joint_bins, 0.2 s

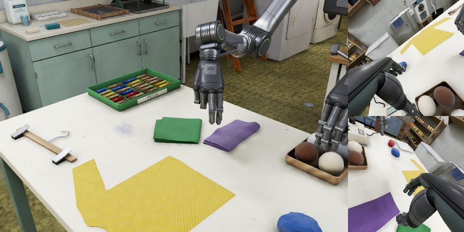R joints 43 11 73 32 -82 -28, 778 -178 113, -3 0 -100, 76 65 -2, 65, tips 18 14 148, 28 97 149, 8 97 149, -12 47 79, -26 47 71. L joints 34 -1 100 -5 -96 9, 713 159 158, 0 0 -100, -100 0 0, 114, tips 18 13 147, 25 -124 148, 5 -125 149, -15 -125 145, -33 -123 122. Torso joints 882. Camera 1521 433 614, -60 -65 -47, -73 69 -2

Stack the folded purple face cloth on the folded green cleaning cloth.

122 121 139 105 128 157 150 128 128 128 128 128 128 128 128 128 128 128 128 128 128 128 128 128 128 128 128 128 255 128 128 128 128 128 128 128 128 128 128 128 128 128 128 128 128
